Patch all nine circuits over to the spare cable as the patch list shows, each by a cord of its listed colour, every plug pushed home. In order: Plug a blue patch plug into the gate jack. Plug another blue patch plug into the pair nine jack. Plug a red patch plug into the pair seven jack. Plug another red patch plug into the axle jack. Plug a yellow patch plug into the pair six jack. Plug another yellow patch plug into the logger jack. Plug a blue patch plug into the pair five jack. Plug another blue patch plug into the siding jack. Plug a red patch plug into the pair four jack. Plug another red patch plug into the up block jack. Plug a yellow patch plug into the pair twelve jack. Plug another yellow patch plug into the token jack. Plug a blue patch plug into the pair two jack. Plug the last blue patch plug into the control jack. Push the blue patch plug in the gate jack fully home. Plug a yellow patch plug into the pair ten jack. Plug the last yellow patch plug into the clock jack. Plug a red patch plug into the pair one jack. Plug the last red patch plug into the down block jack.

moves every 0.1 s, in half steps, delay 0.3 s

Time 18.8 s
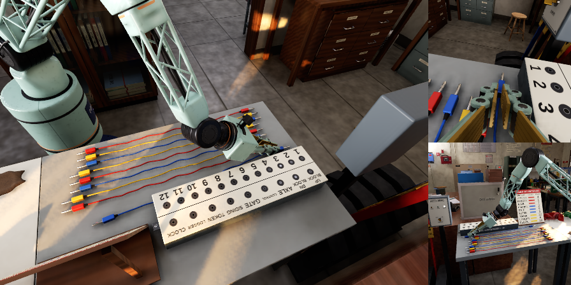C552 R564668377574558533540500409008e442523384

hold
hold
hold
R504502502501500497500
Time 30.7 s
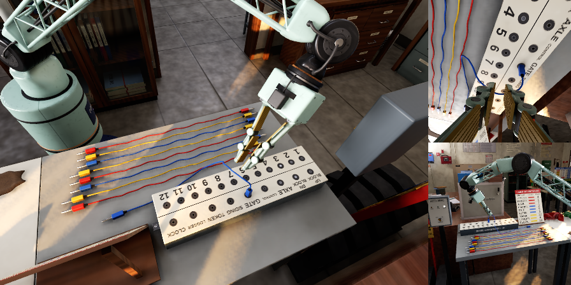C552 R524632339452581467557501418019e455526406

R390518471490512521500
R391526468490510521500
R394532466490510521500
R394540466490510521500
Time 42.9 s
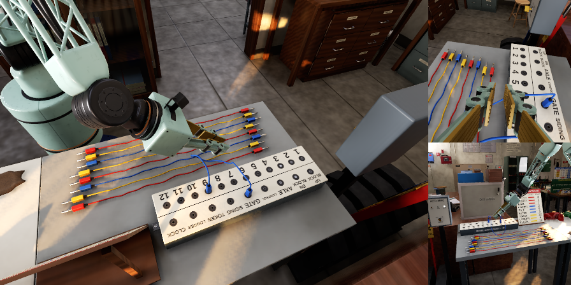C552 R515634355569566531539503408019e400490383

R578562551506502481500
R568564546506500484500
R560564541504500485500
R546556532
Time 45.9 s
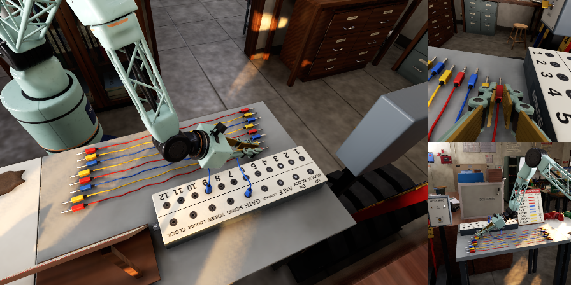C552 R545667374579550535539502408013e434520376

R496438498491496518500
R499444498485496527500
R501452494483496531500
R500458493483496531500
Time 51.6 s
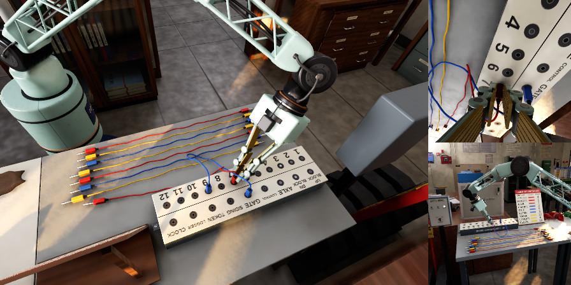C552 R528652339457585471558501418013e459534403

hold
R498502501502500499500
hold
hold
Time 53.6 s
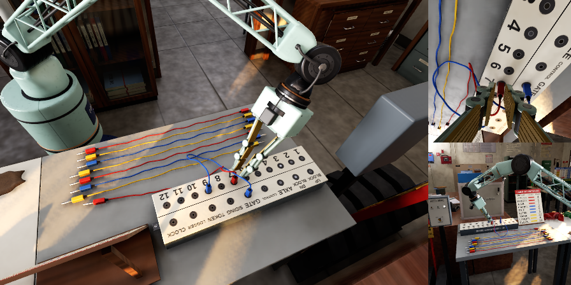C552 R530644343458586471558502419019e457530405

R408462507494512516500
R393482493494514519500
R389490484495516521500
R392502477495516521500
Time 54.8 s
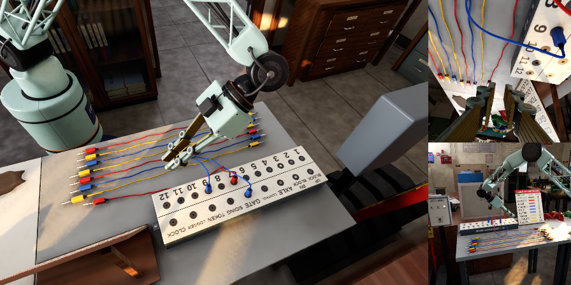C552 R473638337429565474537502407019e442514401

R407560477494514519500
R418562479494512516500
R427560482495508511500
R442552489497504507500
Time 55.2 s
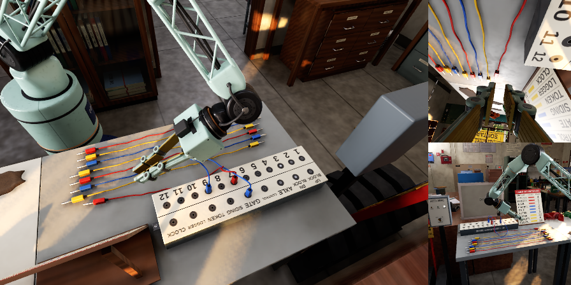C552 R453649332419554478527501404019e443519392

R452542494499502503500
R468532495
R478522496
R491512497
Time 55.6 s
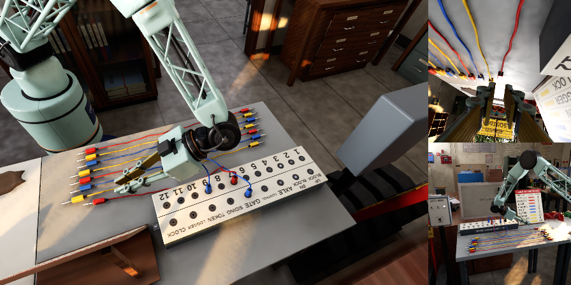C552 R440660329415549480523500403019e444525385

hold
hold
hold
R489504498
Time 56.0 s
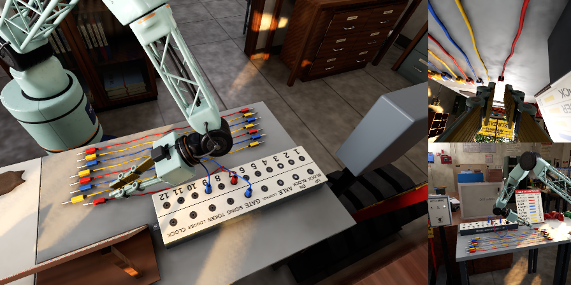C552 R437663329415549480523501403019e444526384

R478508493500502500500
R468512488
R462518487500504500500
R460522488
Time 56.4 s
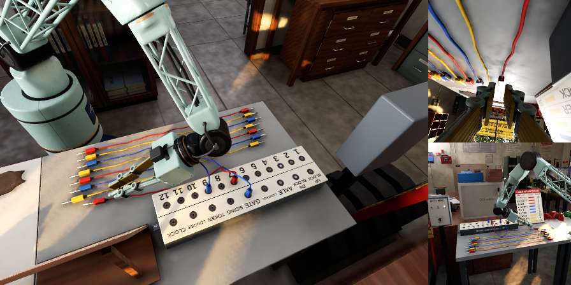C552 R434664328415549481523500403019e443525383

R467526487
R478522493
R486518497
hold
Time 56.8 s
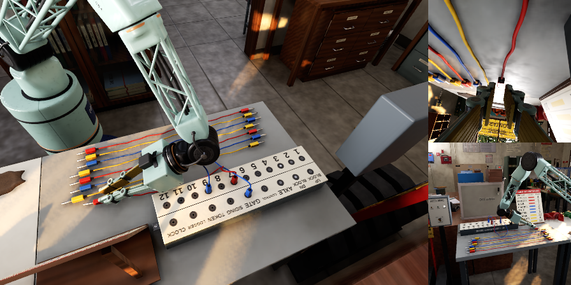C552 R427668325415549482521500402019e442527378

hold
R500500500
R500502500502500499481
hold
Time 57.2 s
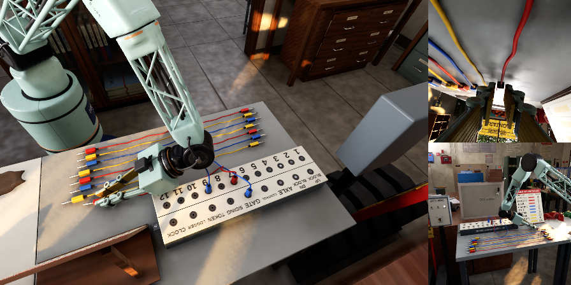C552 R425670325415549482521500402019e442528377

R500500500
hold
hold
hold
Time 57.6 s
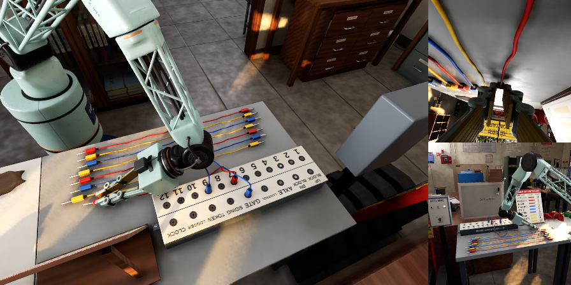C552 R425671325415549482521501402013e442527377

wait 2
R501488502
R504474502
R513456505
R527446508499500498500
R550440517501500494500
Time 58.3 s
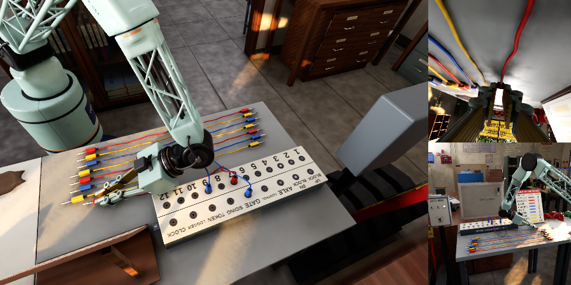C552 R425668325415549482521501402013e441526378

R571444522505500489500
R586448531506500481500
R595454532510500472500
R600458536512498465500
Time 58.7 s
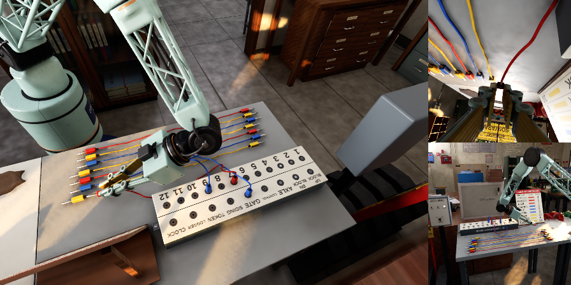C552 R435656328418554482522501402013e438518385

R604464535513498462500
R604468535513498459500
R607470536513498459500
R607470536513498459500
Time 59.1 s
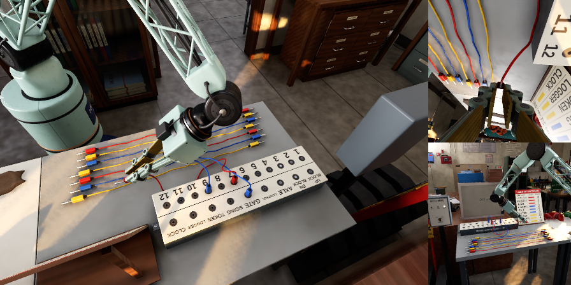C552 R456647336431571486524503403013e433508393

R610472536514498457500
R610470534514498457500
R611470531514498457500
R611472528514498457500
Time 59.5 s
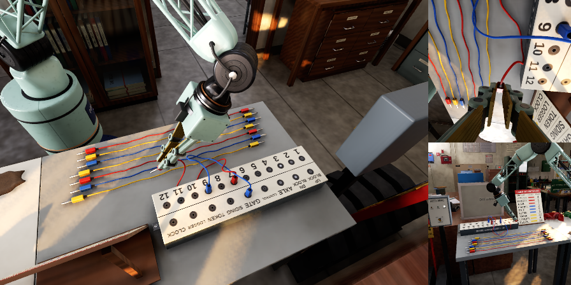C552 R479640344453588491527504404013e427501399

R607474526516498455500
R605474523516498455500
R605474518516498455500
R605474518514498457500
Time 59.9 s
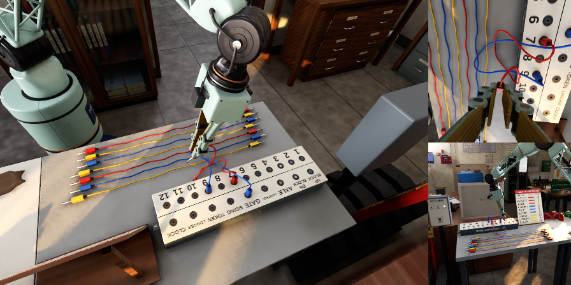C552 R502633350479598499530505405013e423496402

R603474516513498455500
R607474511513498455500
R610474502514498454500
R611480482516496455500
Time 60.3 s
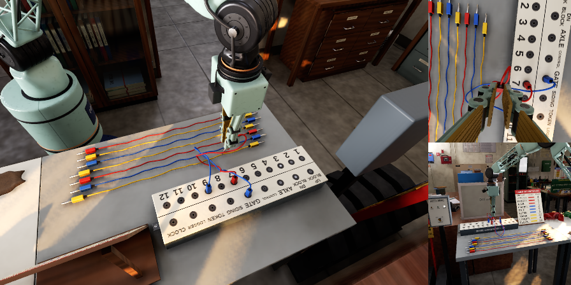C552 R523628354506600508533505406013e421495401

R604484460514498457500
R584492438511498463500
R562502428508500470500
R541508428505500479500
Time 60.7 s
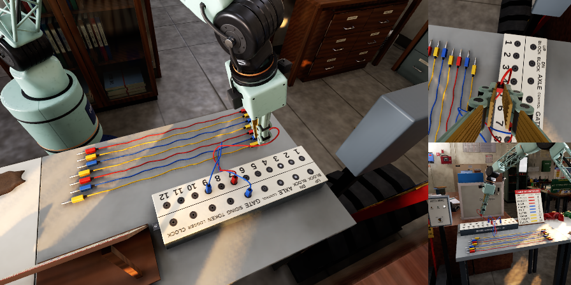C552 R546622352531593517537504407013e422498395

R526510439503502486500
R514510457
R507508471
R503504483
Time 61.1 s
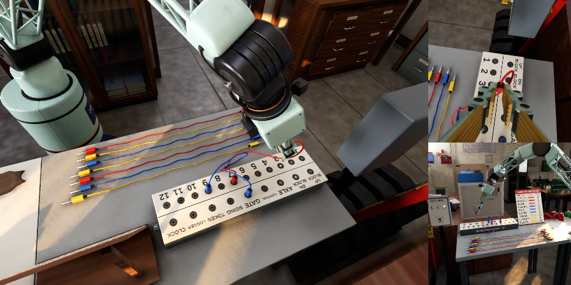C552 R555623338543588522538504408013e425506384

R500502493
hold
hold
hold
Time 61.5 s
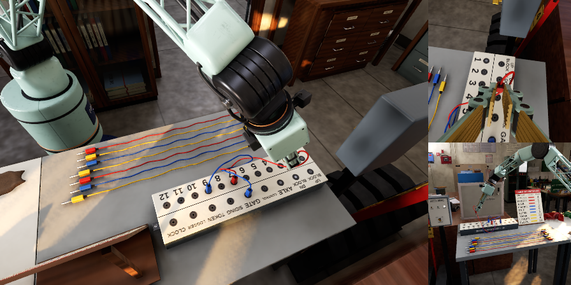C552 R556623334545587521537503407013e426508382

hold
R500512500
R500526500
R500544500
R497552499
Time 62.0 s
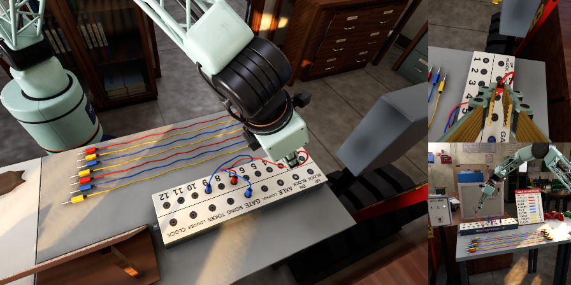C552 R556624334545587521537503407013e426508382

R497556499
R498552501
R500542500
R501534502
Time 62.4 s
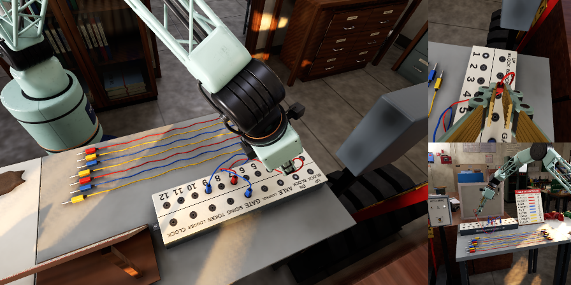C552 R556634334545587521537503407013e428511380

R500524500
R500522500
R498520501
R500524500
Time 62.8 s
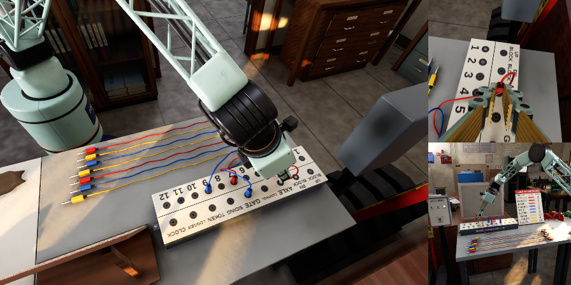C552 R556642334545587521537503407013e430514379

R500530500
R500534500
R500536500498500501500
R500536500
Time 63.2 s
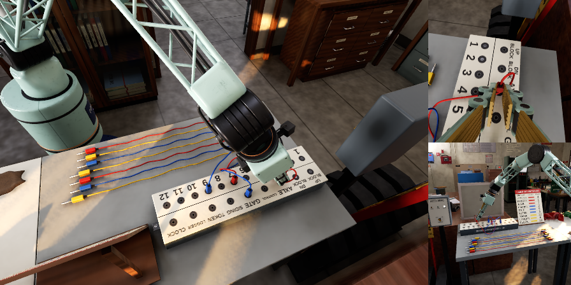C552 R556647334545587521537503407013e431516378

R500530500
hold
R500516500
R500508500
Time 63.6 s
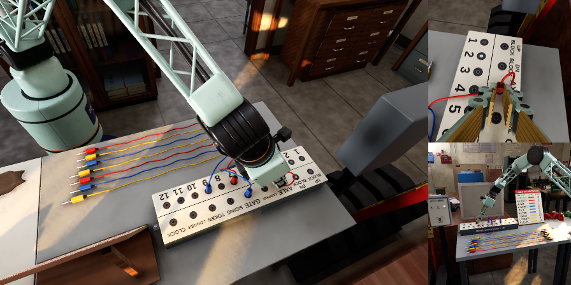C552 R556650334547586521537502407013e432517377

R500506500
hold
hold
R499494498
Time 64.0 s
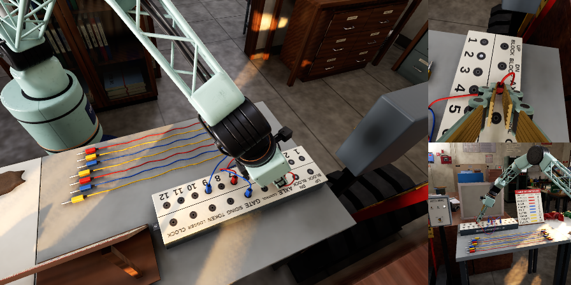C552 R556650334545587520537502407013e432517378

R500478500
R500464500499506503500
R498452501500514500500
R497458502501524497500
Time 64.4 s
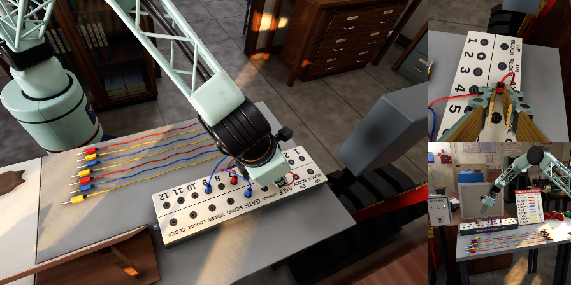C552 R556649334545587521537503407013e432517378

R498482504499532498500
R500494507500536500500
R498494508498536501500
R498494508498536501500
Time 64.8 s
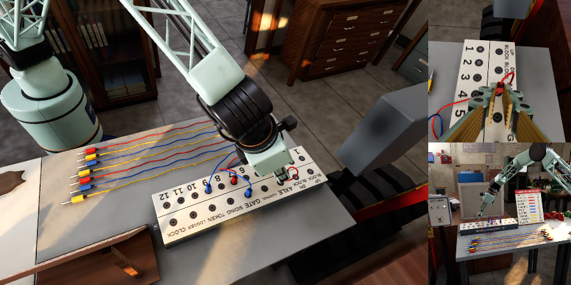C552 R556642334548587514522503403013e429510383

R500498507498536501500
R502498506498538501500
R500498507499538503500
R500500507499536503500
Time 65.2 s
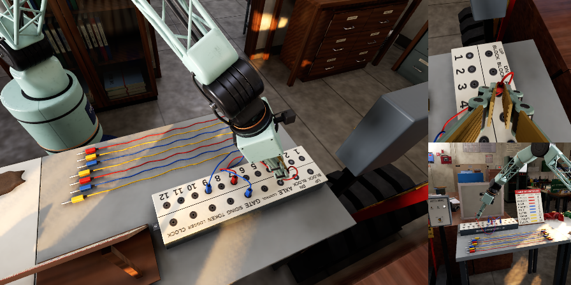C552 R556641335550587501496503400013e427505390

R502502506497534502500
R502500506497532502500
R503500508498532501500
R502500506498532501500
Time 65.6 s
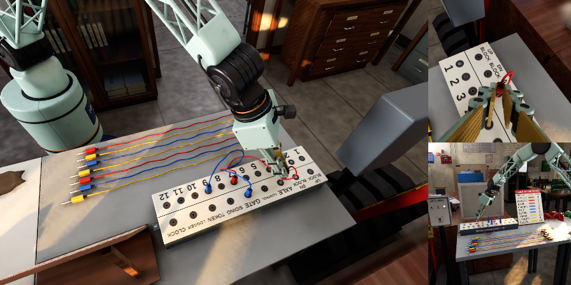C552 R556641336548587488470504405013e428502397

R502500506498530501500
R503500505498532501500
R505502504498534501500
R505502504498532501500
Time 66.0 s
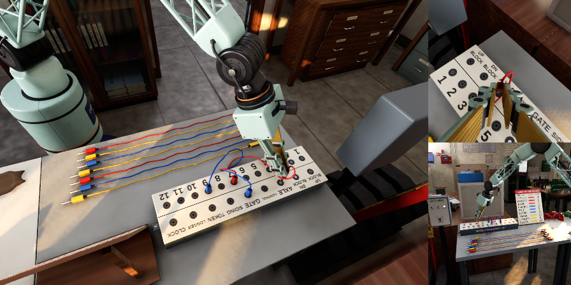C552 R556640338544587478450503414013e430502402

R503500501498528501500
R501498502498518501500
hold
R500502500499502498500
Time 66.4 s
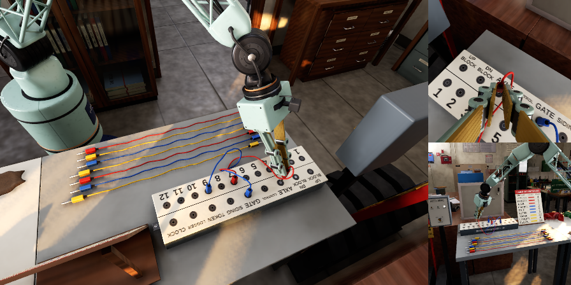C552 R556640338538587469432503427013e434503406

hold
hold
R498506501
R498512501501500502500
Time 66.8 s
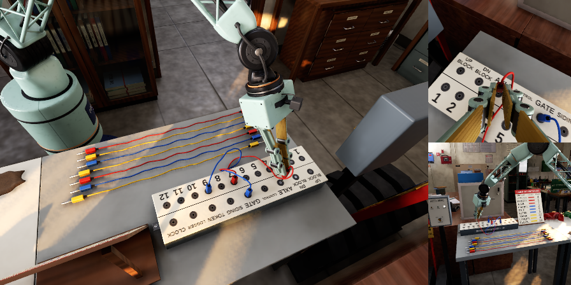C552 R556641339537587467429503429013e435504407

R500514500
R499514498
R499518498
R500524500
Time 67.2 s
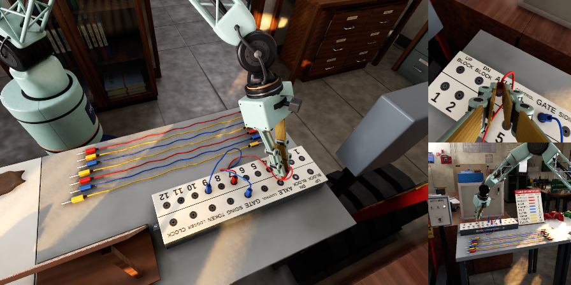C552 R556642339536587467429503429013e435505407

R500530500
R500532500
R500536500
R498536501
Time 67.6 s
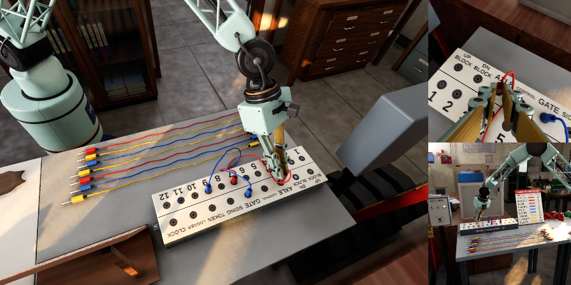C552 R556647338537587467429503429013e437506406

R498530501
R498520501
R500512500
R500504500
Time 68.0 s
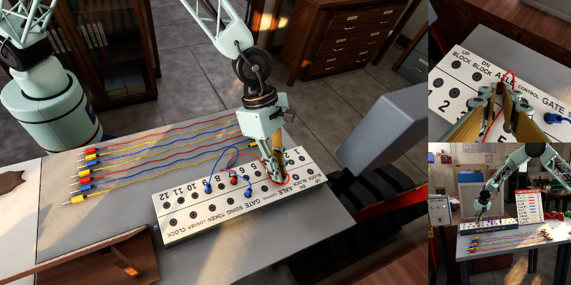C552 R556650339538586465429503429013e438507406

R500502500
hold
hold
R498502501500500500514
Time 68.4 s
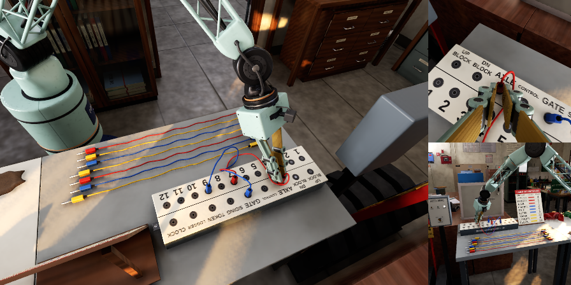C552 R556650338537587467429503429013e438508406

R498502501501500502506
hold
R502500499
hold
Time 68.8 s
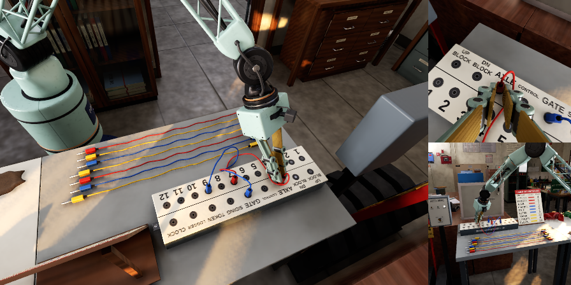C552 R556651339537587467429503429026e438508406

hold
R498492504
R492482510
R487464516
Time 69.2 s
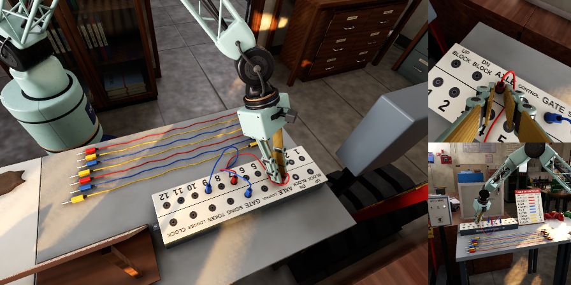C552 R556651339536587467429503429019e439508406

R480450521
R473434528
R469424536501498502500
R469426536505494507500
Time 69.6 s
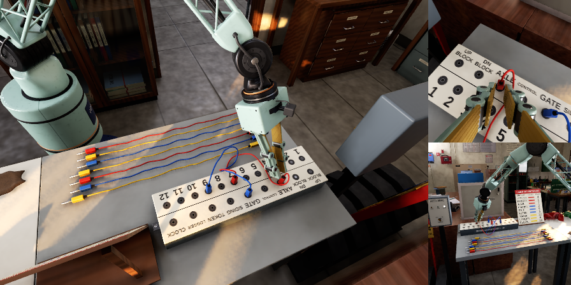C552 R554644341537587467429503429019e434503408

R477442530510488518500
R486460522514480524500
R490474521518476526500
R489482520521474524500
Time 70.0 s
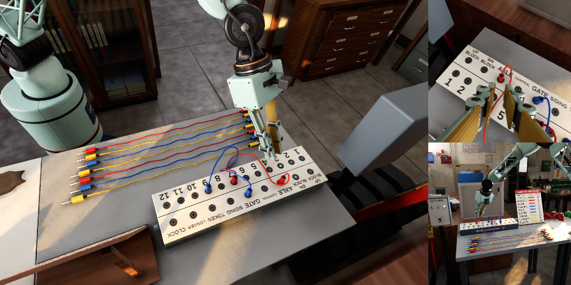C552 R547629348534589470433501426019e425494413

R492488520525472519500
R494490519526470514500
R493494522526468509500
R493502525528470505500
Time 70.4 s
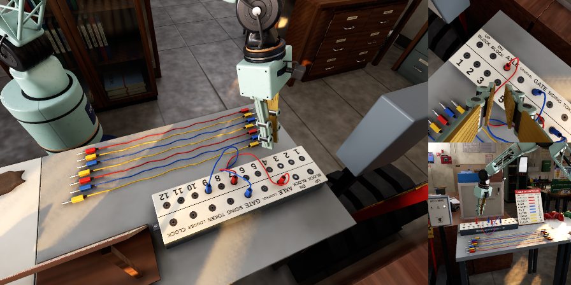C552 R546625353523597487447501415019e427496409

R494506523528470502500
R496506522529470497500
R497512524528470491500
R496518522527470486500
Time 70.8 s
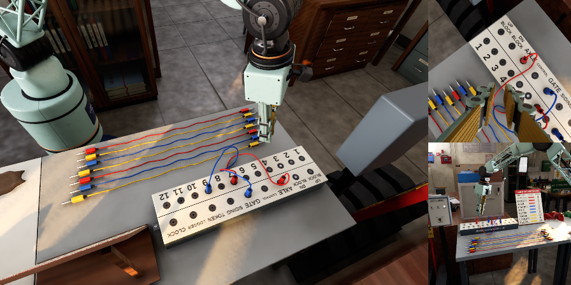C552 R544625357519598508466515407019e428500402

R497522524525472483500
R499524520524474479500
R499528520522476475500
R499532516520478472500
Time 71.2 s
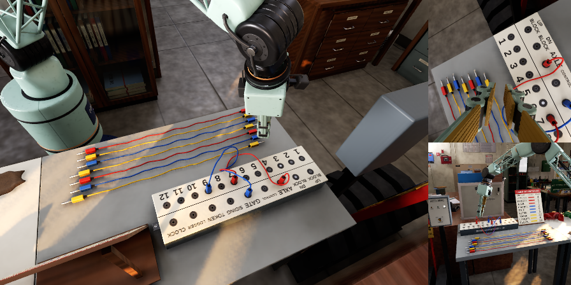C552 R544628363522593529488532406019e428503395

R497534517516480467500
R497536514512482465500
R496536515508486463500
R499536516506488462500
